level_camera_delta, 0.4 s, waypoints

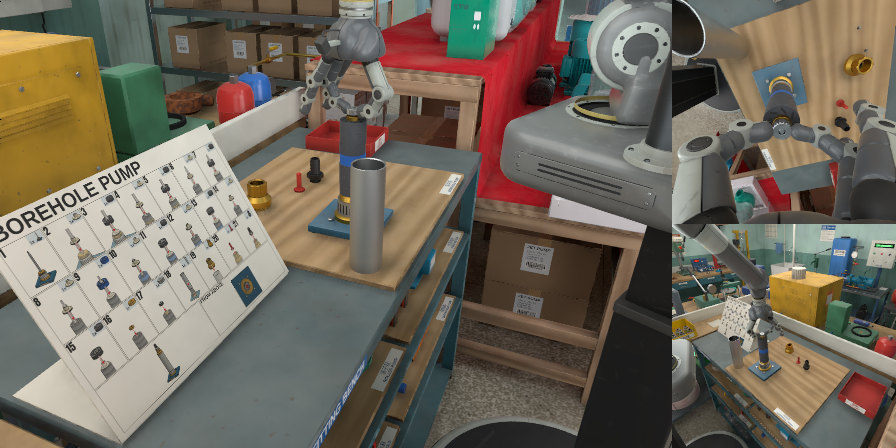R 32 296 1016, -2 100 1, -74 -2 68, 20, tips 0 -25 157, 30 98 175, 0 18 159, -30 95 176. Base. Camera 546, 0 47 88, 100 0 0

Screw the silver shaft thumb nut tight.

R500500499501592500486t500505497i500498501m500489495r500500500 B500500500
